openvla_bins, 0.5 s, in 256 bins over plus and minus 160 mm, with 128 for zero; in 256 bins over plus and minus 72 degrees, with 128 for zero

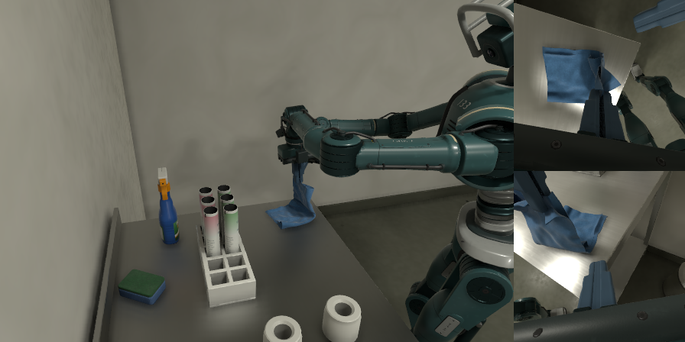R 141 16 1258, -44 85 -28, -83 -26 50, 0. L 132 24 1142, 9 87 48, 95 -23 23, 3. Camera 668, 0 -89 -46

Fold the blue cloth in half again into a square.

107 167 101 121 113 125 0 128 128 128 128 128 128 4
